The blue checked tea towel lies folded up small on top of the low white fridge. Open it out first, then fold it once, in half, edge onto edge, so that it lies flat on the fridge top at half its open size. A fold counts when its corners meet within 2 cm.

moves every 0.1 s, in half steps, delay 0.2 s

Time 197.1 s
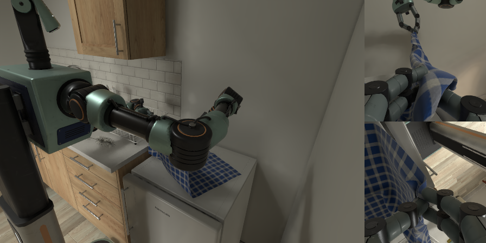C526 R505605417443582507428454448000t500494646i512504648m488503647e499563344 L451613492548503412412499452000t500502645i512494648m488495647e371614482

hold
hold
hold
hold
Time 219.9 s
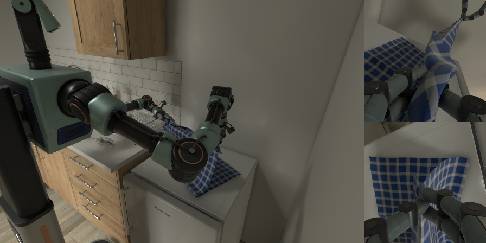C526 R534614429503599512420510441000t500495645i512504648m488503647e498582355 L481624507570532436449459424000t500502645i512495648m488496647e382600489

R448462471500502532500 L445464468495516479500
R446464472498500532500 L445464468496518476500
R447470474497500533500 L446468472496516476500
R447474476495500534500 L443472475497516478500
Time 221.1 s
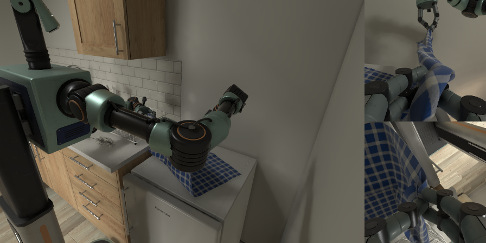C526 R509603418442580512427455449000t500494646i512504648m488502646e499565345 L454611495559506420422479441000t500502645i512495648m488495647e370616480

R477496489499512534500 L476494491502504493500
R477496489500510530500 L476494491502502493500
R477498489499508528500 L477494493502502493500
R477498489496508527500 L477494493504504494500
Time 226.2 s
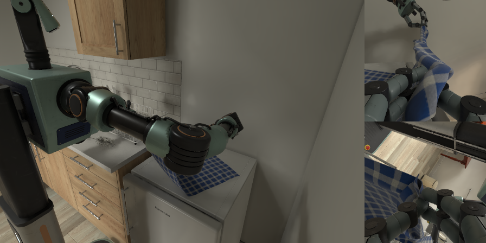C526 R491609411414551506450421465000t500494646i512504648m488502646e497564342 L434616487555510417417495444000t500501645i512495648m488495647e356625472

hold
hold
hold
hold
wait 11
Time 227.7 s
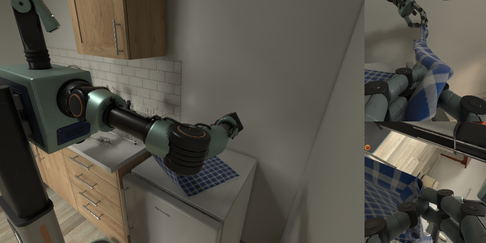C526 R491609411414551506450421465000t500494646i512504648m488502646e497564342 L434616487555510417417495444000t500501645i512495648m488495647e356625472

hold
hold
hold
hold
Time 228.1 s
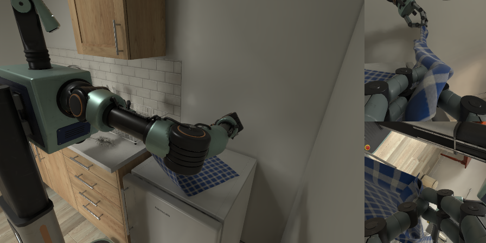C526 R491609411414551506450421465000t500494646i512504648m488502646e497564342 L434616487555510417417495444000t500501645i512495648m488495647e356625472

hold
hold
hold
hold
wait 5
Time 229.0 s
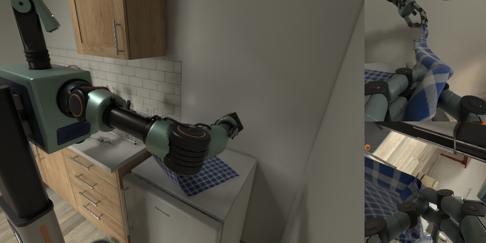C526 R491609411414551506450421465000t500494646i512504648m488502646e497564342 L434616487555510417417495444000t500501645i512495648m488495647e356625472

hold
R497496497501502502500 L498496501
R503492497505508509500 L505492502499500498500
R512488498510514518500 L514486504497502497500
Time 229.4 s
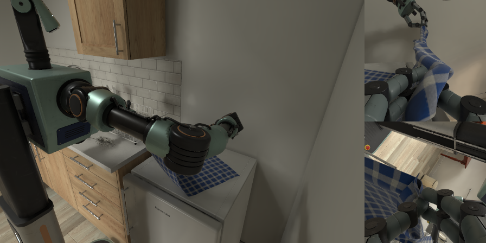C526 R491609411414551506450421465000t500494646i512504648m488502646e497564342 L434616487555510417417495444000t500501645i512495648m488495647e356625472

R516486497512516523500 L518484504496504495500
R518486496513516525500 L520482504496504495500
R518486496512516521500 L520482504498502494500
R516486497508516518500 L518484504498502494500
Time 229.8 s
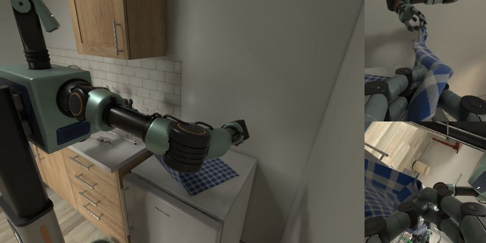C526 R494606411409538518458417463000t500494646i512504648m488502646e497563342 L437613488554506416416496446000t500501645i512495648m488495647e359624474

R516486497507516514500 L517486507496504495500
R518484496507516514500 L519486506496504495500
R528480497511516507500 L528482507496506493500
R539476495514514497500 L536480507494508494500
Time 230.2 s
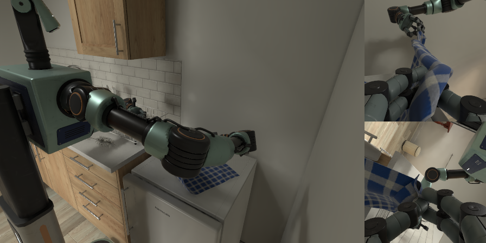C526 R499604411408525531464415462000t500494646i512504648m488502646e496566341 L442610489552502415415497448000t500501645i512495648m488495647e363621476

R547476494516514490500 L542478505494510494500
R549476496517516488500e510454509 L545480501494510496500
R551476493519518487500e510466509 L546480499495510498500
R552478491521516487500e498496501 L547482494495510498500
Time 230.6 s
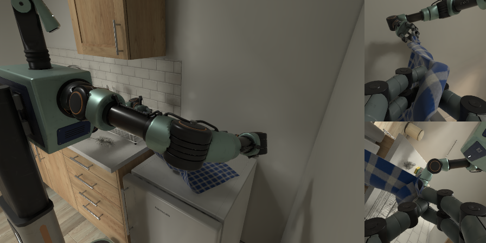C526 R508600411413523543458420458000t500494646i512504648m488502646e497561342 L451606490546496411411499454000t500501645i512495648m488495648e371615481

R557478489524518483500e495514498 L552480480494510500500
R555482487524518483500e494524496 L553480471494510502500
R532488489516512490500 L533486478
L509494490
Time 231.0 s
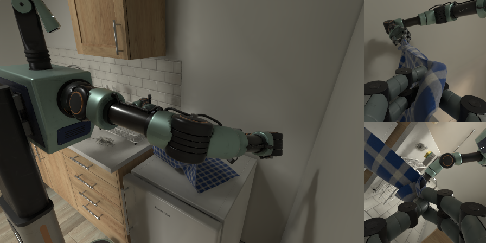C526 R521596410422525557444432453000t500494646i512504648m488503646e498558342 L462602487539491408408497461000t500501645i512495648m488495648e380605485

hold
R490494501
hold
L497498499
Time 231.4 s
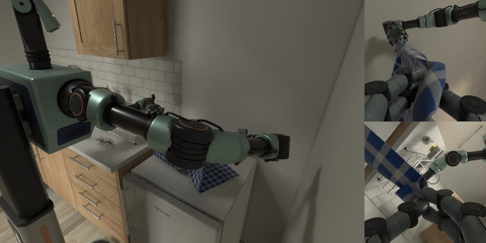C526 R524595410424524561441436451000t500494646i512504648m488503646e498561342 L465601485538491408407497462000t500501645i512495648m488495648e384601486

hold
hold
hold
hold
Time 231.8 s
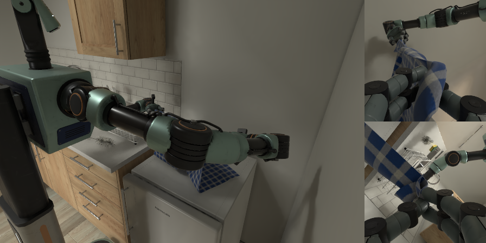C526 R524595410424524561441436452000t500494646i512504648m488503646e497561342 L466601485538491408407497462000t500501645i512495648m488495648e384601486

hold
hold
hold
hold
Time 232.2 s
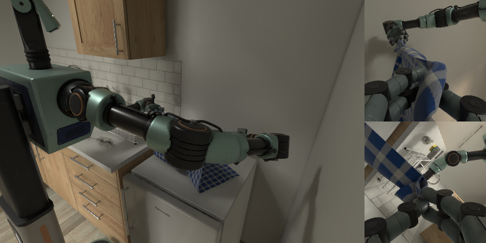C526 R524595410424524561441436451000t500494646i512504648m488503646e497561342 L465601485538491408407497462000t500501645i512495648m488495648e384601486

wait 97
R495486504509498490500 L496490508500498500500
R496478512520494485500 L498482518500494500500
R497474516523492481500 L497480522500492500500
R498472518524494483500 L501480521502492499500
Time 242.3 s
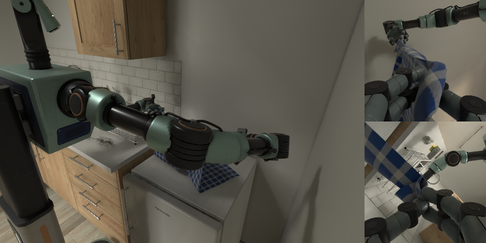C526 R524594410425524561439439450000t500494646i512504648m488503646e498560342 L466601486538491408408496462000t500501645i512495648m488495648e384600486

R499466522520496485500 L508470518502494499500
R501458527518498483500 L516462516502494499500
R503454528514498478500 L520460514504492499500
R503454528510498473500 L520458514506492500500
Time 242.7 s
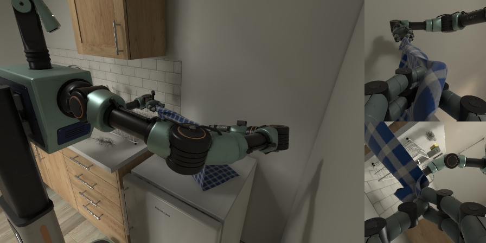C526 R525589415425524561435456438000t500494646i512504648m488503646e498565344 L467596490543492410410497457000t500501645i512495648m488495648e384599488

R503454528508498468500 L517460518506492500500
R505454528507500464500 L515460520504490501500
R508456525507500464500 L512462521504488501500
R510458522505502466500 L514462523504488499500
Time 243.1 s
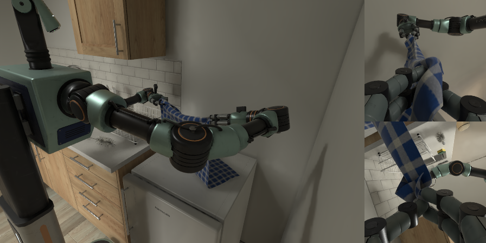C526 R527581420428531562431471434000t500495645i512504648m488504647e499565346 L472589493547495412412498453000t500501645i512495648m488495648e386594491

R510460522505504466500 L516464522504488499500
R511462520503504467500 L515466520502488499500
R511462520503504465500 L515466520500486500500
R511464520503504467500 L517468519499486498500
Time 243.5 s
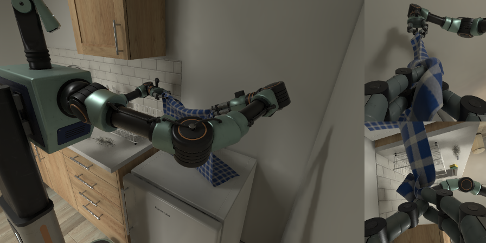C526 R531572427440548564425494434000t500495645i512503648m488504647e500563347 L476581499555498416416500445000t500501645i512495648m488495648e386591493

R512464517503506465500 L517466519499486498500
R512466517503506465500 L517468519499486498500
R513466514503508465500 L519468517499486498500
R514466516505508465500 L519468517499486496500
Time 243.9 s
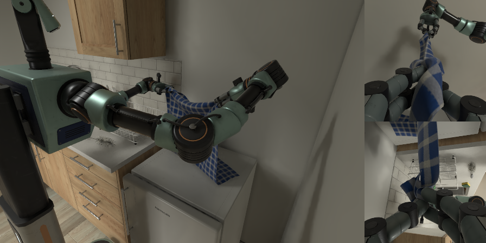C526 R535565431455560567424514436000t500495645i512503648m488504647e501562350 L481574504563497422422500437000t500501645i512495648m488495648e387588494

R513466514503508465500 L519468517497486497500
R514466516503508465500 L517468519497484497500
R515466518505510465500 L517466519498484494500
R515468520505510466500 L517466519498484494500
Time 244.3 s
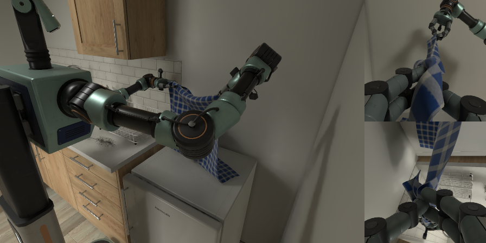C526 R539558435475568569427534441000t500495645i512503648m488505647e502560350 L486568508570495429429500430000t500501645i512495648m488495648e388586495

R515466520505510466500 L517466519497484492500
R516464522507510466500 L516466522496484493500
R517462524507512466500 L517466524496484493500
R517462524507512466500 L516464522497482492500
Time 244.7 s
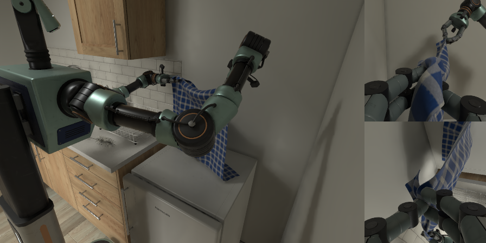C526 R544552439497569572434553447000t500495645i512503648m488505647e502559351 L491561512577491437437501422000t500501645i512495648m488495648e389584496

R517462526510510467500 L516466522497482491500
R517464526510510467500 L516466522494482489500
R520464527512512466500 L517464524494482489500
R520462527512512468500 L517464526497482491500
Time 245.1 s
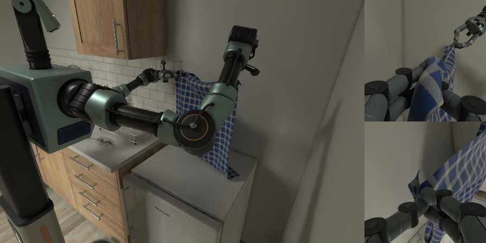C526 R549544445520563575446571455000t500495645i512503648m488505647e503561353 L495554518584485447447502415000t500501645i512495648m488494648e389582496

R521462529515512469500 L515464526497482491500
R521462531516512471500 L515464525494480489500
R521464531516510471500 L515464525494480489500
R522462533518510473500 L515462525496480489500
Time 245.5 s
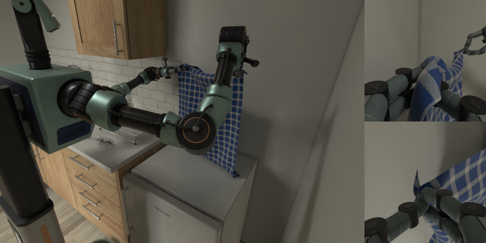C526 R555536451539550577460585466000t500495645i512503648m488505647e504564357 L500547524588478459458503409000t500501645i512495648m488494648e391580496

R524460532521512474500 L513460525497480491500
R524460532521514474500 L513462525497480491500
R523462536521514474500 L511460526497480491500
R524462538521514476500 L512460528497478491500
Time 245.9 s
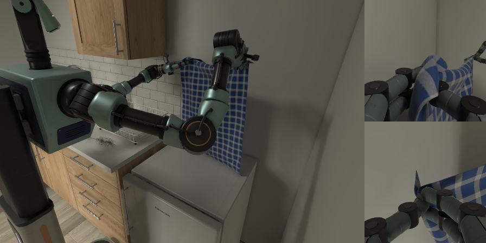C526 R560529457552533579474594477000t500495645i512504648m488505647e505569365 L504540529591470471470502405000t500501645i512495648m488494648e392577495

R527464541524516477500 L512462530496478493500
R533470546524516479500 L510464528494478496500
R538476557527518480500 L510464528494476496500
R541478564525520481500 L510468530495476498500
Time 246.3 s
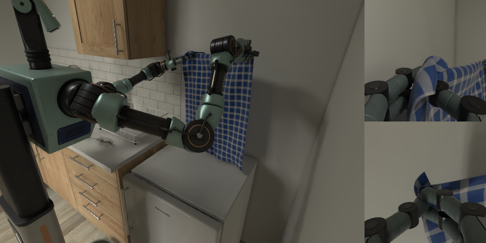C526 R567521465564512576490599494000t500495645i512504648m488505647e505577378 L508533535592464486485501401000t500501645i512495648m488494648e394573495

R547482575521522482500 L509470533495476498500
R548486579516522486500 L505474534496476499500
R530492555509516490500 L501484521496484499500
hold
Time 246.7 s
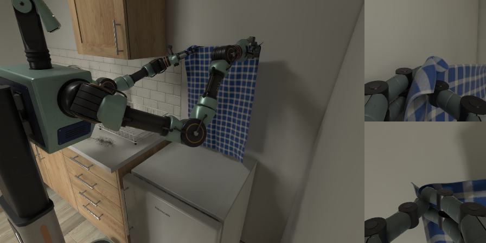C526 R578515479574487566505599513000t500496645i512504648m488505647e501583401 L512525543592462504503497400000t500502645i512495647m488494648e396568494

hold
hold
R498496494 L492496494
hold
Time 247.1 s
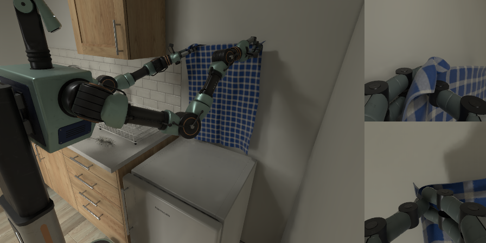C526 R582515487578482560510598516000t500496645i512504649m488505647e498582411 L513524547592462511510495401000t500502645i512495647m488494648e396565494

hold
hold
hold
hold
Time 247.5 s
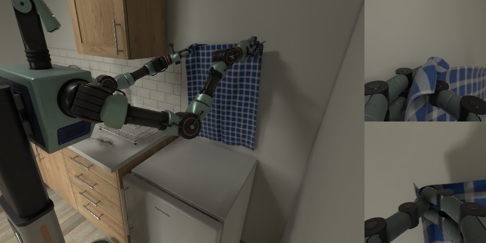C526 R583515486578482560510598516000t500496645i512504649m488505647e498582411 L513524547592462511510495401000t500502645i512495647m488494648e396565494

hold
hold
hold
hold
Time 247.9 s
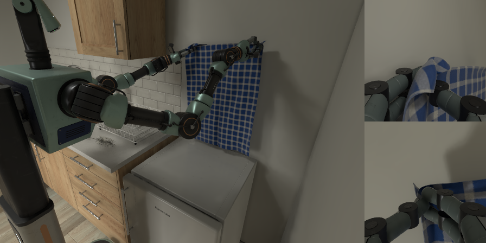C526 R583515486578482560510598517000t500496645i512504649m488505647e498582411 L513523547592462511510495401000t500502645i512495647m488494648e396565494

hold
hold
hold
hold
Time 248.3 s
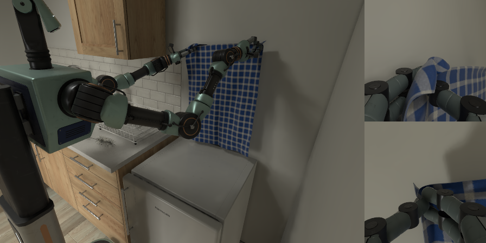C526 R583515486578482560510598516000t500496645i512504649m488505647e498582411 L513524547592462511510495401000t500502645i512495647m488494648e396565494

hold
hold
hold
hold
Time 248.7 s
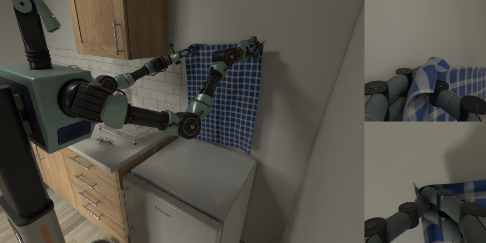C526 R583515486578482560510598516000t500496645i512504649m488505647e498582411 L513523547592462511510495401000t500502645i512495647m488494648e396565494

hold
hold
hold
hold
